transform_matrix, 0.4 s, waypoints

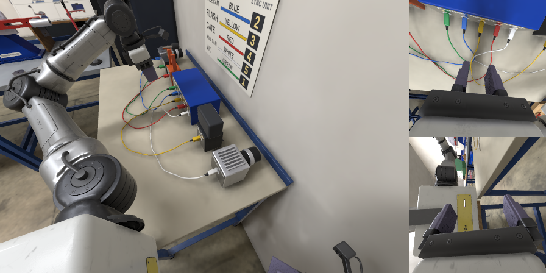R 307 -11 881, -60 78 -19, 34 4 -94, 94. L 192 624 985, 21 1 -98, 3 -100 0, 34. Base. Head 69 52. Camera 187 70 1272, 22 58 -78, 93 -36 0
right matrix: 0.723 0.344 -0.600 0.307 0.627 0.039 0.778 -0.011 0.291 -0.938 -0.188 0.881; gripper: 0.094
left matrix: 0.978 0.029 0.209 0.192 0.028 -1.000 0.009 0.624 0.209 -0.003 -0.978 0.985; gripper: 0.034
base: 0.000 0.000 0.000
head: 1.200 0.901

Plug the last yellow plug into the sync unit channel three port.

done
